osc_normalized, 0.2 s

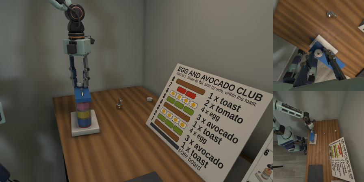R 401 -119 185, -1 0 -100, 45 -89 0, 42. Base. Camera -56 -887 452, 68 65 -34, 69 -73 1

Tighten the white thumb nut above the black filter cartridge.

[0.000, 0.000, 0.000, 0.000, 0.000, 0.666, 0.38, 0.000, 0.000, 0.000]
